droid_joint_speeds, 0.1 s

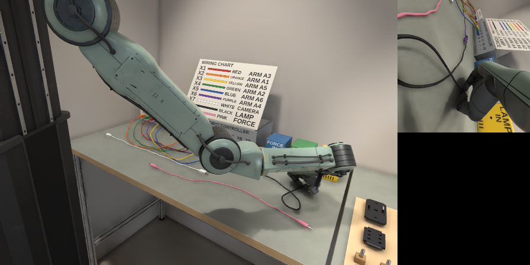R joints -12 38 53 49 -86 -125, 682 301 4, 35 35 -87, -61 79 7, 1, tips 22 41 129, 24 67 131, 8 54 75, -13 51 67. Torso joints 662. Base. Camera 351 -508 493, -7 93 -36, 99 9 4

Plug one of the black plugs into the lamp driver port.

[0.00, -0.01, 0.01, 0.00, -0.01, 0.00, 1.00, -0.003, 0.016, 0.002, 0.000, 0.000, 0.000, 0.000, 0.000, 0.000, 0.000, 0.000, 0.000, 0.000, 0.000, 0.000, 0.00]
